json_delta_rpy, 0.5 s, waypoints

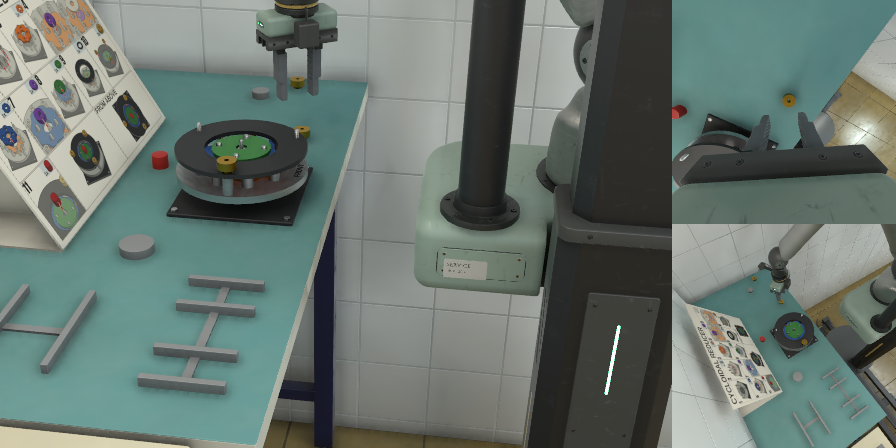R 307 425 87, 0 0 -100, 56 -83 0, 40. Camera -1028 182 614, 86 12 -49, 14 -99 1

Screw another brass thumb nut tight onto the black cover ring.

{"arm": {"position": {"x": 13.1, "y": -2.3, "z": -36.7}, "rotation": {"roll": 0.0, "pitch": 0.0, "yaw": 6.4}}}
